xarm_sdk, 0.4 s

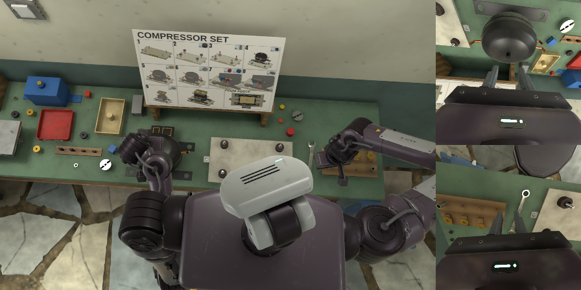R 351 -269 79, 0 0 -100, -22 98 0, 24. L 359 309 211, 41 0 -91, 0 100 0, 44. Base. Camera -20 76 1339, 32 2 -95, 6 -100 0
right.set_servo_cartesian([350.8, -268.6, 79.4, 179.8, 0.1, -167.3])
right.set_gripper_position(186)
left.set_servo_cartesian([358.6, 309.4, 211.4, -179.9, 24.0, -179.8])
left.set_gripper_position(343)
base.move(0.0, 0.0, 0.0)

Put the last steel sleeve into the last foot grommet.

right.set_servo_cartesian([356.9, -340.9, 78.8, 179.7, 0.0, -172.1])
left.set_servo_cartesian([358.9, 309.4, 211.4, -179.9, 24.0, -179.8])
base.move(0.2, 0.1, 0.0)
